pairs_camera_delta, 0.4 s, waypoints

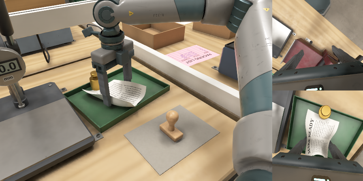R -59 12 659, 4 82 57, 62 -46 63, 88. L -459 127 134, 4 82 57, -17 57 -81, 128. Camera 409, -3 -82 -57

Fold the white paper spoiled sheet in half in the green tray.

R: position x=+0 y=+5 z=+3 | L: position x=+0 y=+0 z=+0
